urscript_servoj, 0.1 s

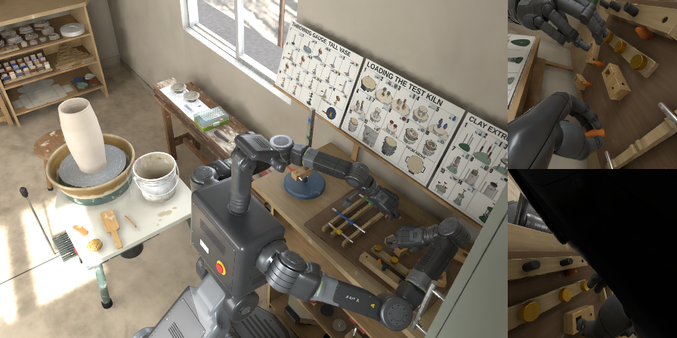R joints 67 48 -29 76 107 -115 -108, 492 -312 99, 27 29 -92, -68 73 2, 50, tips 15 14 124, 24 79 125, 6 79 126, -10 40 66, -21 39 59. L joints 95 2 -86 72 69 -50 -16, 587 -167 81, 48 3 -87, -12 99 -3, 9, tips 16 -36 125, 24 -58 125, 6 -61 126, -10 -41 60, -21 -40 54. Torso joints 219. Base. Camera -471 -775 1315, 44 60 -67, 81 -59 0
servoj([1.1673, 0.8327, -0.5079, 1.3299, 1.8746, -2.0055, -1.8869]) # right
rq_move(121) # right
set_thumb([0.015, 0.014, 0.124]) # right
set_index([0.024, 0.079, 0.125]) # right
set_middle([0.006, 0.079, 0.126]) # right
set_ring([-0.010, 0.040, 0.066]) # right
set_little([-0.021, 0.039, 0.059]) # right
servoj([1.6667, 0.0276, -1.4986, 1.2579, 1.2085, -0.8645, -0.2765]) # left
rq_move(232) # left
set_thumb([0.016, -0.036, 0.125]) # left
set_index([0.024, -0.058, 0.125]) # left
set_middle([0.006, -0.061, 0.126]) # left
set_ring([-0.010, -0.041, 0.060]) # left
set_little([-0.021, -0.040, 0.054]) # left
set_torso([0.219])
set_base([0.000, 0.000, 0.0000])

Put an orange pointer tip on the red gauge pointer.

servoj([1.1663, 0.8329, -0.5085, 1.3280, 1.8734, -2.0056, -1.8896]) # right
set_index([0.024, 0.080, 0.126]) # right
set_middle([0.006, 0.080, 0.126]) # right
set_ring([-0.010, 0.040, 0.065]) # right
servoj([1.6951, 0.1577, -1.4848, 1.4926, 1.2035, -0.9644, -0.0391]) # left
rq_move(255) # left
set_thumb([0.016, -0.044, 0.122]) # left
set_index([0.023, -0.055, 0.125]) # left
set_middle([0.006, -0.056, 0.124]) # left
set_ring([-0.010, -0.042, 0.058]) # left
set_little([-0.021, -0.041, 0.053]) # left
set_base([0.000, 0.000, -0.0001])
